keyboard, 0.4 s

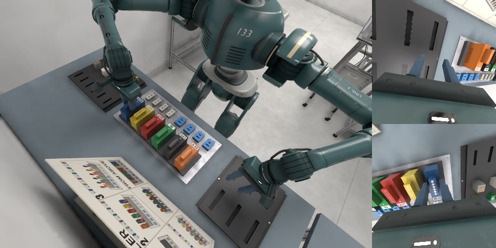R -150 589 452, 0 100 0, -75 0 67, 28. L 231 605 170, -42 91 3, -70 -34 63, 46. Base. Camera 668, 10 84 54, 99 -11 0

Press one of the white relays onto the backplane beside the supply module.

R> r9 w1
